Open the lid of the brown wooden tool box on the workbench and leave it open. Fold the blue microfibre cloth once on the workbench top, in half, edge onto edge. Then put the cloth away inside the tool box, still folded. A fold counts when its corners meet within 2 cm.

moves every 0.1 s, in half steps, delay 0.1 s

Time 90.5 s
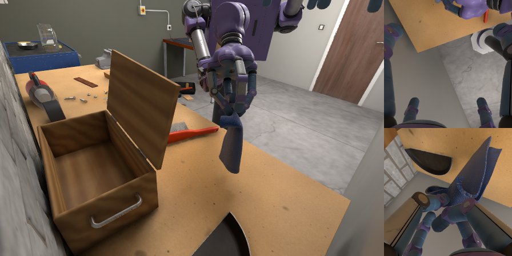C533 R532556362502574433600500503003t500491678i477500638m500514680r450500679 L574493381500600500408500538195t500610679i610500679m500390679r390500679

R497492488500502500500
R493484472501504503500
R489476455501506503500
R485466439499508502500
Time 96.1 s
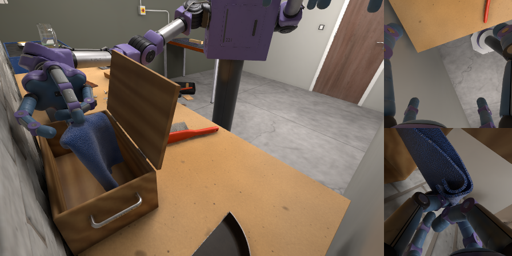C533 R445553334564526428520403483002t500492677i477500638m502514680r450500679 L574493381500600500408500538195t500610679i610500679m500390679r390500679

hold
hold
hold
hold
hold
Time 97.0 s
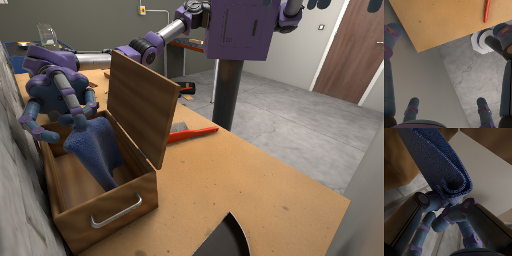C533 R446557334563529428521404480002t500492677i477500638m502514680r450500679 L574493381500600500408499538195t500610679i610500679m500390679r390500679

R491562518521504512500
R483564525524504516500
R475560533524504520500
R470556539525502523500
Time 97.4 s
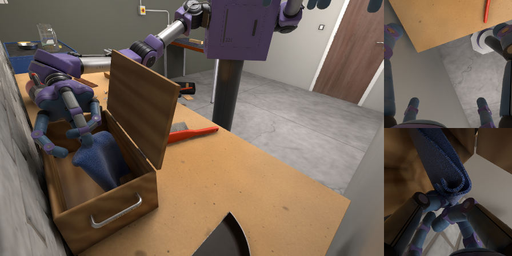C533 R443570339557545432529411465002t500492677i477500638m502514680r450500679 L574493381500600500408499538195t500610679i610500679m500390679r390500679

R468550544525502526500
R467548546525500526500
R470544548525498527500
R471540551526496530500
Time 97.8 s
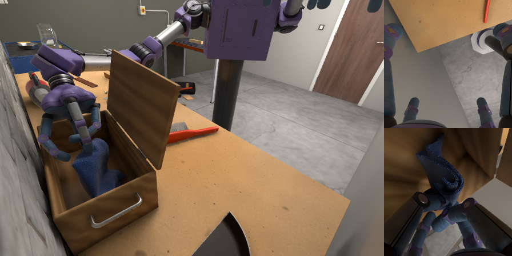C533 R436582349546566441543425450002t500491678i477500638m502513680r450500679 L574493381499600500408499538195t500610679i610500679m500390679r390500679

R474536554526494530500
R476534555526494528500
R476534550526492524500
R478534545526492519500
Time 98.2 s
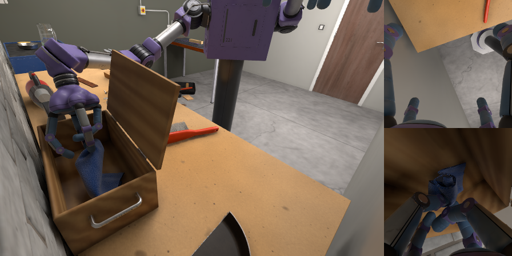C533 R430590360532584455559446440002t500491678i477500638m502513679r450500679 L574493381499600500408499538195t500610679i610500679m500390679r390500679

R484528534522496515500
R486522524517498510500
R491512514
R496504505504500502500
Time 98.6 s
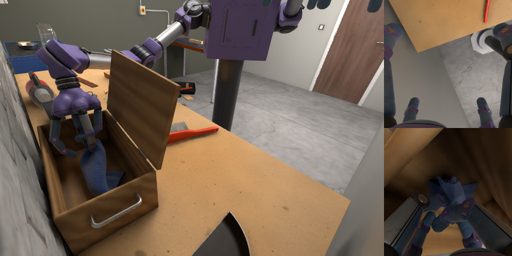C533 R426596368525592468565460436002t500491678i477500638m502513679r450500679 L574493381500600500408500538195t500610679i610500679m500390679r390500679

hold
hold
hold
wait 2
R503488495496502498500
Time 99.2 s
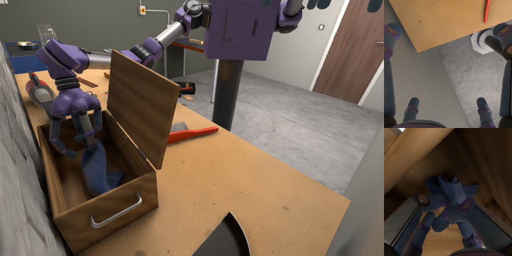C533 R426596368524592469565461435002t500491678i477500638m502513679r450500679 L574493381500600500408500538195t500610679i610500679m500390679r390500679

R505472489493506497500
R504458482491508491500
R504450473486508487500
R508440464482508482500
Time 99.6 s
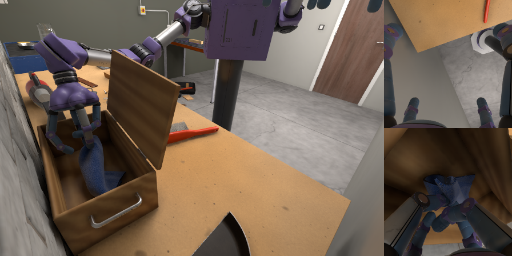C533 R427590365527589463561455435002t500491678i477500638m502513679r450500679 L574493381500600500408499538195t500610679i610500679m500390679r390500679

R517434459481508480500
R524434454479506479500
R530438452477504478500
R535446450475502477500
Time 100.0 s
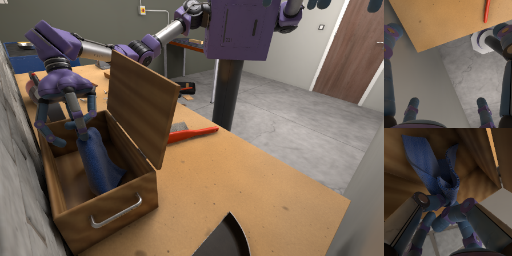C533 R431576355537578450550438440002t500491678i477500638m502513679r450500679 L574493381500600500408500538195t500610679i610500679m500390679r390500679

R540452448474500476500
R543462447472500475500
R540468448472500475500
R532478456475500477500
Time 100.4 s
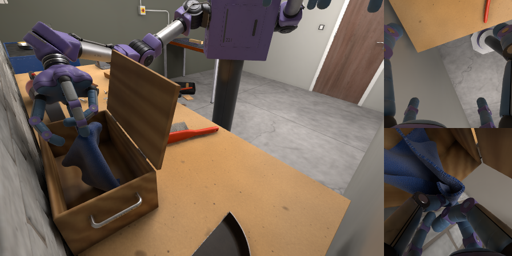C533 R440566344549560437537420453002t500491678i477500638m502513680r450500679 L574493381500600500408500538195t500610679i610500679m500390679r390500679

R526488464478500481500
R518496476483500485500
R511498486486500489500
R506498492
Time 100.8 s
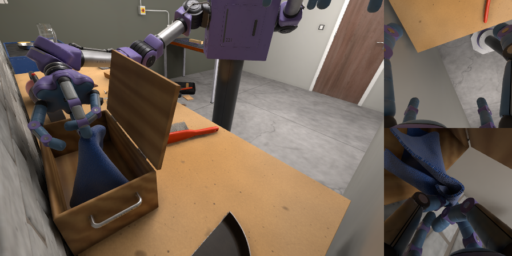C533 R445562337556544430526410465002t500492677i477500638m502513680r450500679 L574493381500600500408500539195t500610679i610500679m500390679r390500679

hold
R500500500
hold
hold
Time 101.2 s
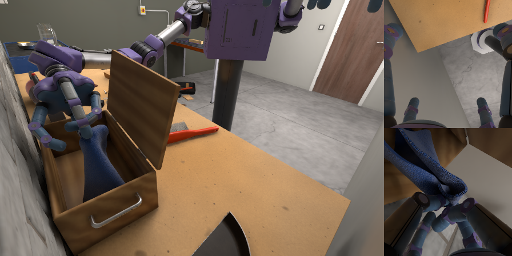C533 R446562336557541429525409467002t500492677i477500638m502513680r450500679 L574493381500600500408500538195t500610679i610500679m500390679r390500679

hold
hold
hold
hold
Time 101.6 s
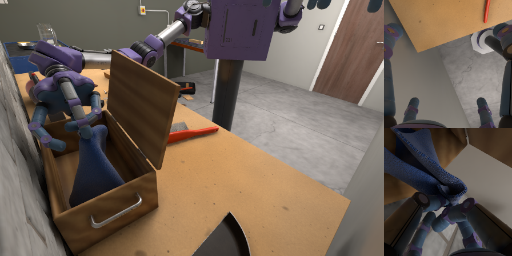C533 R446562336557541429525409467002t500492677i477500638m502513680r450500679 L574493381500600500408500538195t500610679i610500679m500390679r390500679

hold
hold
hold
hold
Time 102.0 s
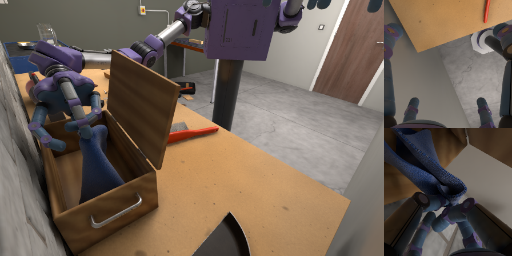C533 R446562336557541429525409467002t500492677i477500638m502513680r450500679 L574493381500600500408500538195t500610679i610500679m500390679r390500679

hold
hold
hold
hold
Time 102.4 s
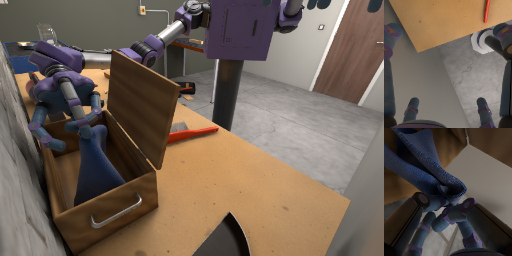C533 R446562336557541429525409467002t500492677i477500638m502513680r450500679 L574493381500600500408500538195t500610679i610500679m500390679r390500679

hold
hold
hold
hold
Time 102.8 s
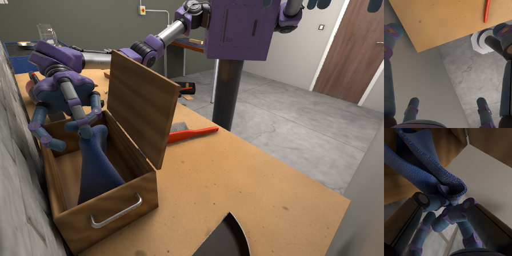C533 R446562336557541429525409467002t500492677i477500638m502513680r450500679 L574493381500600500408500538195t500610679i610500679m500390679r390500679

hold
hold
hold
hold
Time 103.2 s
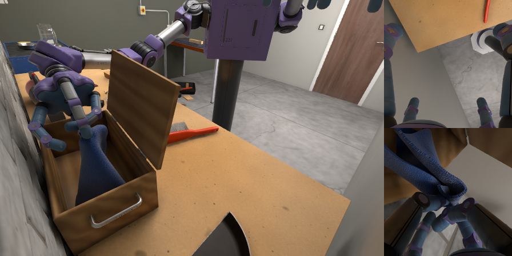C533 R446562336557541429525409467002t500492677i477500638m502513680r450500679 L574493381500600500408500538195t500610679i610500679m500390679r390500679

hold
hold
hold
hold
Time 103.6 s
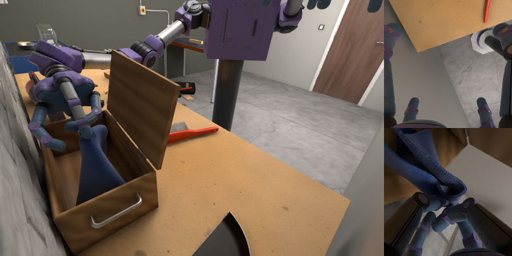C533 R446562336557541429525409467002t500492677i477500638m502513680r450500679 L574493381500600500408500538195t500610679i610500679m500390679r390500679

hold
hold
hold
hold
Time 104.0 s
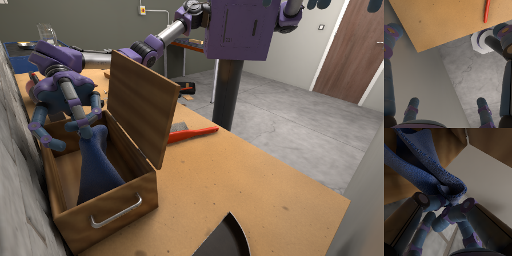C533 R446562336557541429525409467002t500492677i477500638m502513680r450500679 L574493381500600500408500538195t500610679i610500679m500390679r390500679

hold
hold
hold
hold
hold
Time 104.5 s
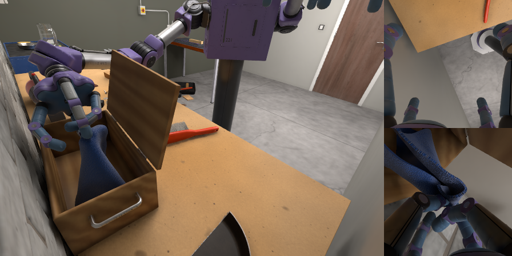C533 R446562336557541429525409467002t500492677i477500638m502513680r450500679 L574493381500600500408500538195t500610679i610500679m500390679r390500679

hold
hold
hold
R499484502496500500500
R497466501491498500500
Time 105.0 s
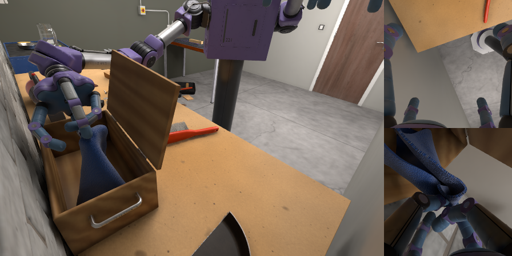C533 R446562336557541429525409467002t500492677i477500638m502513680r450500679 L574493381500600500408500538195t500610679i610500679m500390679r390500679

R496444500488494503500
R497430496483492507500
R497414492481490513500
R500402487479488516500
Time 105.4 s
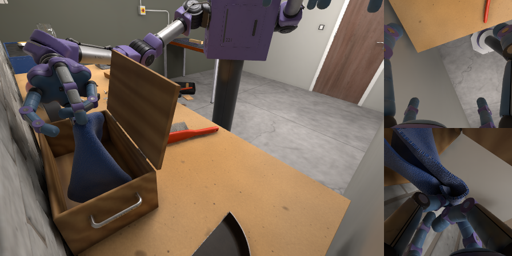C533 R445552336558537427528407476002t500492677i477500638m502514680r450500679 L574493381500600500408500538195t500610679i610500679m500390679r390500679

R509400476476488522500
R523408467477490525500
R532418460478494527500
R541426455475498528500
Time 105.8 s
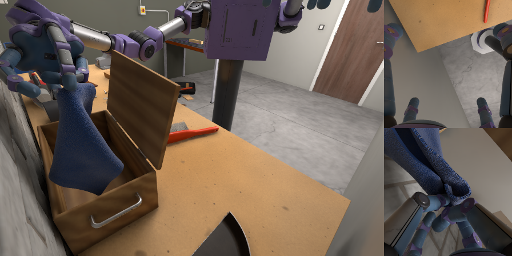C533 R447531331559533427543410494002t500492677i477500638m501514680r450500679 L574493381500600500408500538195t500610679i610500679m500390679r390500679

R548438452475500528500
R555448451475502528500
R564460451478502527500
R572470452477502529500
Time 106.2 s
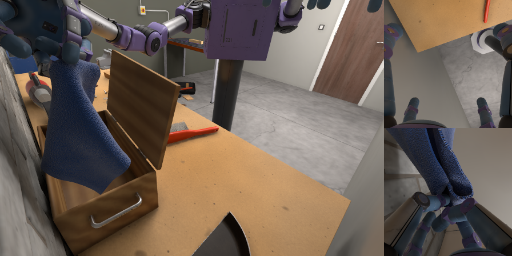C533 R457518321554532422561421510002t500492677i477500638m500514680r450500679 L574493381500600500408500539195t500610679i610500679m500390679r390500679

R581482457477500529500
R589492463479498530500
R598500472483496532500
R604504481484494532500
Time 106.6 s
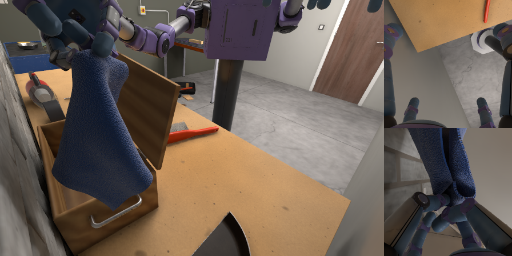C533 R473513312548530417576439522002t500492677i477500638m500514680r450500679 L574493381500600500408500538195t500610679i610500679m500390679r390500679

R605512493489492532500
R601516502495490533500
R595520510500488533500
R589518514504486533500
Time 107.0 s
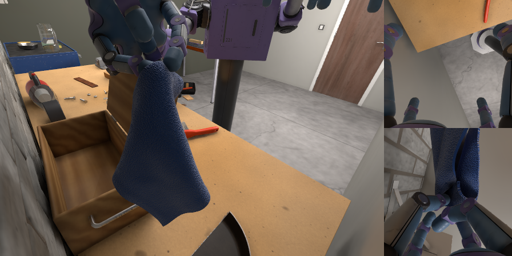C533 R495515310545534418587461531002t500492678i477500638m499514680r450500679 L574493381500600500408500538195t500610679i610500679m500390679r390500679

R581522517509486531500
R575524518512486530500
R573528524514486531500
R570530525514484531500
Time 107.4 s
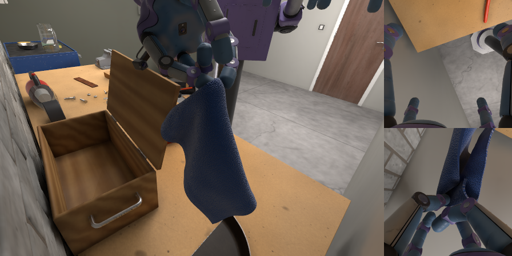C533 R513520314543549424590480538002t500492678i477500638m499513680r450500679 L574493381500600500408500538195t500610679i610500679m500390679r390500679

R572536526515482529500
R572542526517482528500
R575546529517480526500
R574550531516478523500
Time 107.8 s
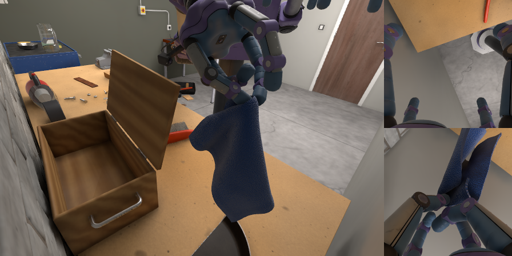C533 R528529320539565435588495548002t500492678i477500638m498513680r450500679 L574493381500600500408500538195t500610679i610500679m500390679r390500679

R568550530513476519500
R559544526511478514500
R543536521508482506500
R529528514505486503500
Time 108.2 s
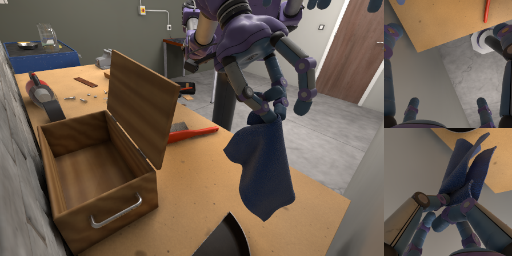C533 R542539326539576447579502561002t500492678i477500638m498513680r450500679 L574493381500600500408500538195t500610679i610500679m500390679r390500679

R514516507504492502500
hold
hold
hold
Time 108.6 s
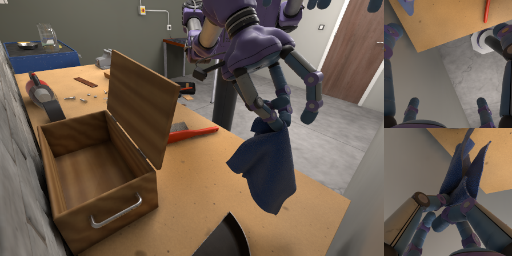C533 R546543328541578452575502566002t500492678i477500638m498513680r450500679 L574493381500600500408500538195t500610679i610500679m500390679r390500679

R500500500
hold
hold
hold
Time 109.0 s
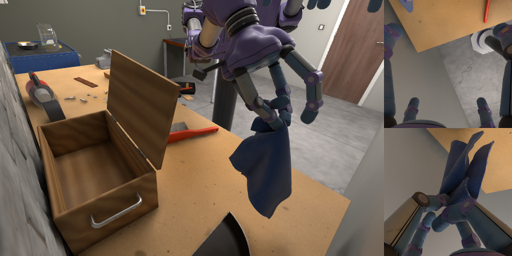C533 R546543328541578452575502566002t500492678i477500638m498513680r450500679 L574493381500600500408500538195t500610679i610500679m500390679r390500679

hold
hold
hold
hold
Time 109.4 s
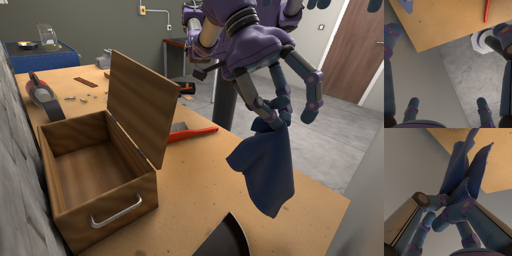C533 R546543328541578452575502566002t500492678i477500638m498513680r450500679 L574493381500600500408500538195t500610679i610500679m500390679r390500679

hold
hold
hold
hold
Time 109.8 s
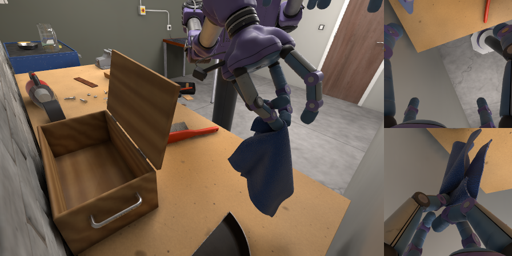C533 R546543328541578452575502566002t500492678i477500638m498513680r450500679 L574493381500600500408500538195t500610679i610500679m500390679r390500679

hold
hold
hold
hold
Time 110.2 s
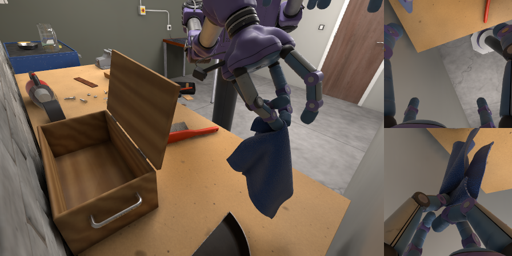C533 R546543328541578452575502566002t500492678i477500638m498513680r450500679 L574493381500600500408500538195t500610679i610500679m500390679r390500679

hold
hold
hold
hold
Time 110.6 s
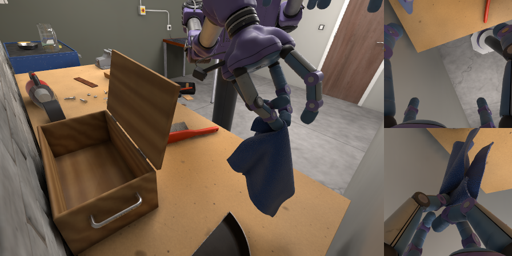C533 R546543328541578452575502566002t500492678i477500638m498513680r450500679 L574493381500600500408500538195t500610679i610500679m500390679r390500679

hold
hold
hold
hold
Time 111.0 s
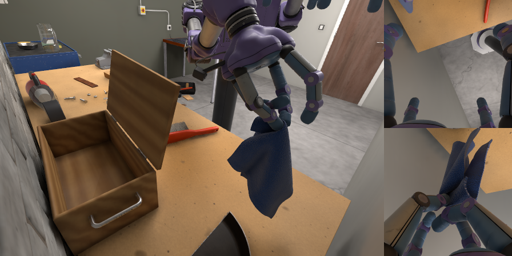C533 R546543328541578452575502566002t500492678i477500638m498513680r450500679 L574493381500600500408500538195t500610679i610500679m500390679r390500679

hold
hold
hold
hold
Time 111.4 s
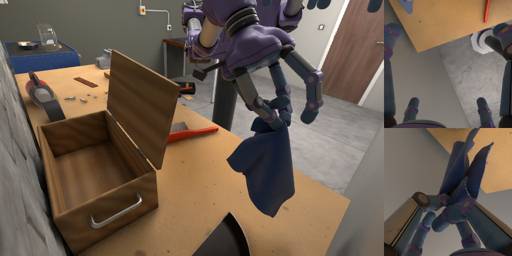C533 R546543328541578452575502566002t500492678i477500638m498513680r450500679 L574493381500600500408500538195t500610679i610500679m500390679r390500679

hold
hold
hold
hold
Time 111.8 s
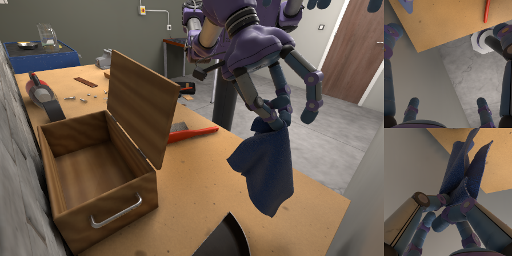C533 R546543328541578452575502566002t500492678i477500638m498513680r450500679 L574493381500600500408500538195t500610679i610500679m500390679r390500679

hold
hold
R493498514501500503500
R486496529503502504500
R477498542505502504500
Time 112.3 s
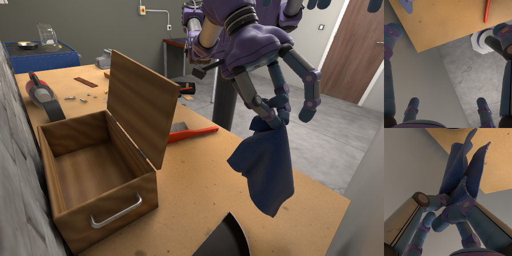C533 R545543330540578452575502566002t500492678i477500638m498513680r450500679 L574493381500600500408499538195t500610679i610500679m500390679r390500679

R469500551505500503500
R461502559505498503500
R454504564507498503500
R453506566506498505500
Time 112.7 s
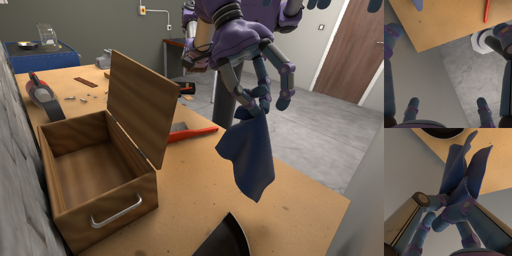C533 R538543342538580454576502565002t500492678i477500638m498513680r450500679 L574493381499600500408499538195t500610679i610500679m500390679r390500679

R453508566506496505500
R455512562508496506500
R459514558508496506500
R467518551508494506500
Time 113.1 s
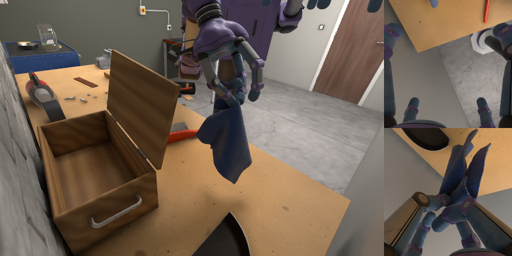C533 R528545355535583457575503566002t500492678i477500638m498513680r450500679 L574493381499600500408499538195t500610679i610500679m500390679r390500679

R475522543508492506500
R486526533509492509500
R494532526509492509500
R506534516510490507500
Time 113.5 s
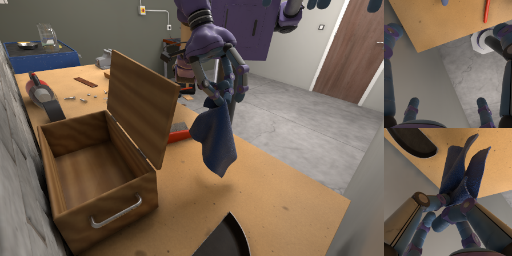C533 R524549364532587462571504570002t500492678i477500638m498513680r450500679 L574493381499600500408499538195t500610679i610500679m500390679r390500679

R513536511510488507500
R521536503510488507500
R522534500510488507500
R522534495510488507500
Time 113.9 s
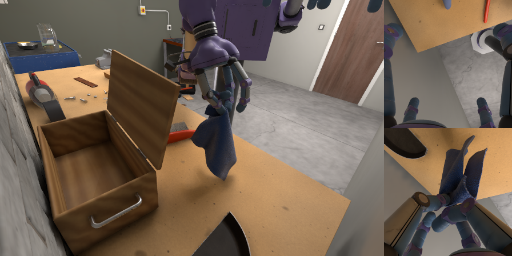C533 R527557366531590471565502576002t500492678i477500638m498513680r450500679 L574493381500600500408500538195t500610679i610500679m500390679r390500679

R520532494509488504500
R513520495505492503500
hold
hold
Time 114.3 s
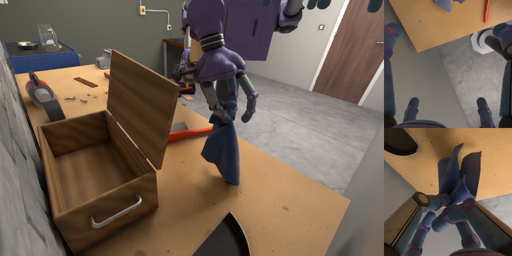C533 R530563365530593478560500580002t500492678i477500638m497513680r450500679 L574493381500600500408500538195t500610679i610500679m500390679r390500679

hold
hold
hold
hold
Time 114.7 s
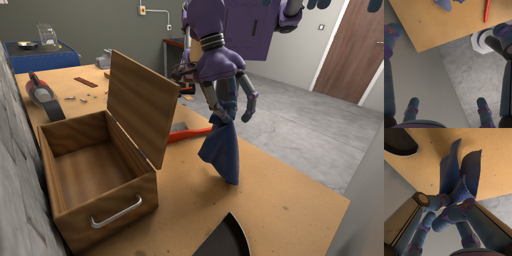C533 R530562366530593478560500580002t500492678i477500638m497513680r450500679 L574493381500600500408500538195t500610679i610500679m500390679r390500679

hold
hold
hold
hold
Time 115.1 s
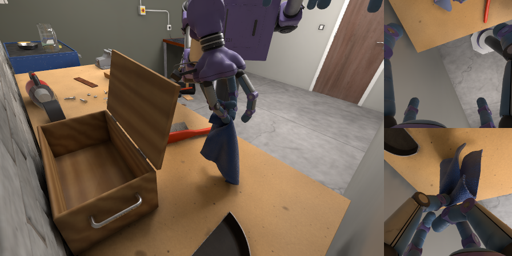C533 R530562366530593477560500580002t500492678i477500638m497513680r450500679 L574493381500600500408500538195t500610679i610500679m500390679r390500679

hold
hold
hold
hold
